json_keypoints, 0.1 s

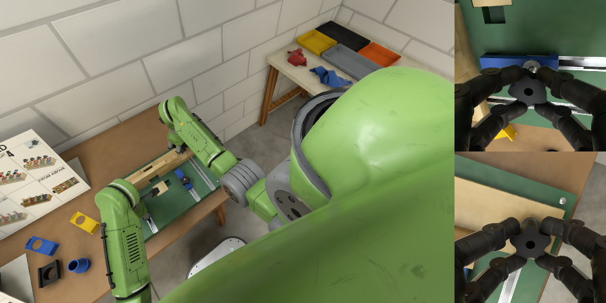R 554 -167 103, 17 0 -99, 33 -94 5, 18, tips 18 -16 145, 18 17 145, -18 12 145, -18 -11 145. L 417 99 103, 23 8 -97, -97 9 -23, 11, tips 18 13 145, 18 -14 146, -18 -10 145, -18 12 146. Base. Camera 85 -41 818, 40 -31 -86, -61 -79 0
{"right": {"points": [534.0, -167.7, 221.1, 548.3, -149.3, 101.8, 560.6, -185.0, 103.8], "thumb": [18.4, -16.3, 145.3], "index": [18.4, 17.5, 145.0], "middle": [-18.4, 11.6, 144.6], "ring": [-18.4, -11.3, 144.7]}, "left": {"points": [389.2, 89.2, 219.6, 402.2, 100.5, 99.9, 432.1, 97.8, 106.8], "thumb": [18.2, 12.5, 145.3], "index": [18.4, -14.3, 145.5], "middle": [-18.4, -9.8, 145.2], "ring": [-18.4, 12.3, 146.0]}, "base": [0.0, 0.0, 0.000]}

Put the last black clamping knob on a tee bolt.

{"right": {"points": [535.5, -168.0, 218.5, 552.4, -157.1, 99.7, 559.7, -178.1, 100.9], "thumb": [17.8, -6.3, 141.2], "index": [19.4, 4.1, 139.8], "middle": [-17.4, 9.3, 143.8], "ring": [-17.4, -9.4, 144.0]}, "left": {"points": [390.6, 88.8, 217.2, 409.0, 99.4, 98.6, 428.4, 97.7, 103.2], "thumb": [17.4, 7.1, 143.2], "index": [18.4, 0.8, 138.5], "middle": [-17.4, -6.6, 144.0], "ring": [-16.4, 3.0, 142.7]}}
